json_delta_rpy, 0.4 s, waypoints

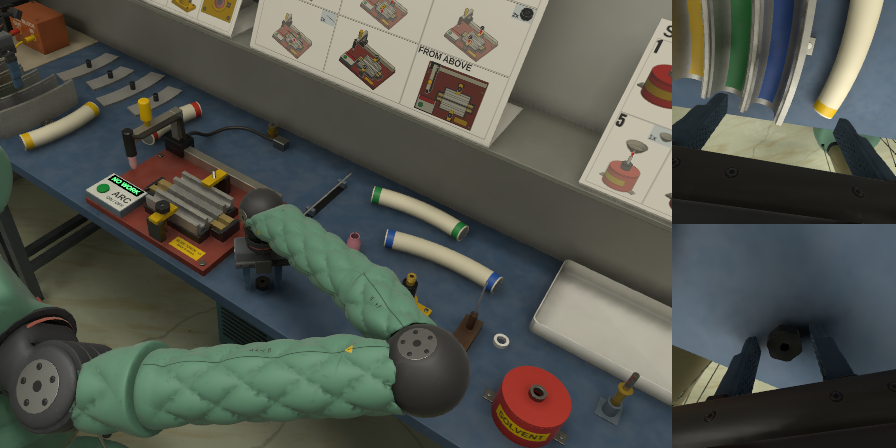R 517 -233 17, 0 -1 -100, 72 -69 0, 52. L 507 651 167, 0 0 -100, 0 -100 0, 110. Camera -112 -808 992, 62 40 -68, 60 -79 8

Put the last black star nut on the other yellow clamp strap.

{"right": {"position": {"x": 0.0, "y": -0.6, "z": 0.1}, "rotation": {"roll": 0.1, "pitch": -0.1, "yaw": 0.0}, "grip": 0.11}, "left": {"position": {"x": 0.0, "y": 0.1, "z": -0.1}}}
